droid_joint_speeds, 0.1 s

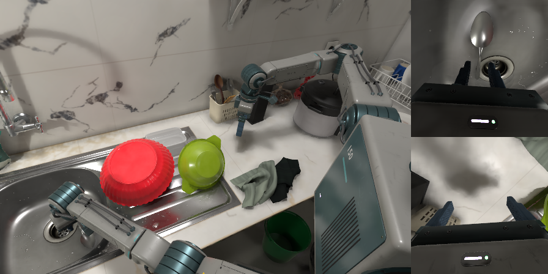R joints -9 90 127 -95 83 -143, 389 -451 901, 0 0 -100, 0 100 0, 110. L joints 54 -13 36 -3 -76 -18, 807 51 719, 23 -12 -97, 47 88 0, 35. Torso joints 659. Camera 344 347 1523, 17 -72 -67, -95 -31 9

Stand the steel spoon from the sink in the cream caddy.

[0.00, 0.00, 0.00, 0.00, 0.00, 0.00, 0.00, 0.02, 0.01, -0.10, 0.00, 0.07, 0.00, 0.71, 0.000]
